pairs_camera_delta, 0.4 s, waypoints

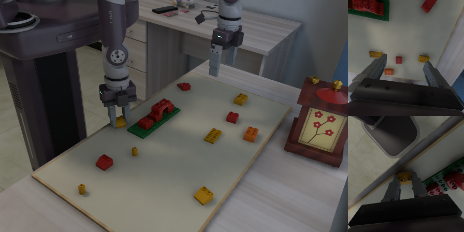R -165 14 949, -5 82 56, 89 -22 40, 31. L 149 -154 968, -5 82 57, 58 -44 69, 94. Base. Camera 583, 5 -82 -57

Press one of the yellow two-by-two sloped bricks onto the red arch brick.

R: position x=+0 y=-16 z=-13 rotation rx=+0.0 ry=+0.0 rz=-0.1 grip=-10 | L: position x=+0 y=+0 z=+0
